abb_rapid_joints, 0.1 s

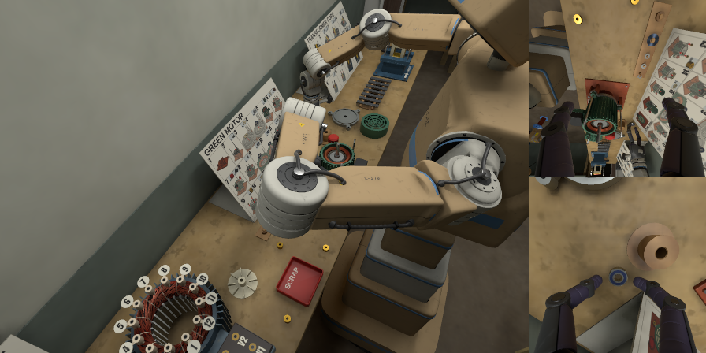R joints 91 6 -127 54 -58 21 9, 490 -201 27, 0 0 -100, -71 71 0, 45, tips 0 -31 146, 0 31 146. L joints 112 43 -104 124 -62 12 4, 346 174 202, 6 -33 -94, 98 18 0, 126, tips 0 75 146, 0 -74 147. Torso joints 542. Base. Camera 124 692 862, 38 -54 -76, -87 -48 -9
T_ROB_R: MoveAbsJ [90.6,5.7,-127.1,53.6,-58.4,20.8,9.0], vmax, fine, tool0;
T_ROB_R: g_MoveTo 45.1;
T_ROB_R: Set_thumb [0.0,-31.0,146.2];
T_ROB_R: Set_index [0.0,30.7,146.4];
T_ROB_L: MoveAbsJ [111.7,43.2,-104.2,124.1,-61.7,11.7,4.3], vmax, fine, tool0;
T_ROB_L: g_MoveTo 126.1;
T_ROB_L: Set_thumb [0.0,74.5,145.8];
T_ROB_L: Set_index [0.0,-74.2,146.8];
Set_torso [541.6];
Set_base [0.0,0.0,0.0];

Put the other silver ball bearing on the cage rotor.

T_ROB_R: MoveAbsJ [90.6,5.8,-126.9,54.0,-58.4,20.4,9.2], vmax, fine, tool0;
T_ROB_R: Set_thumb [0.0,-31.7,146.0];
T_ROB_R: Set_index [0.0,30.6,146.4];
T_ROB_L: Set_thumb [0.0,74.9,145.9];
T_ROB_L: Set_index [0.0,-74.2,146.9];
Set_base [0.0,0.2,0.0];
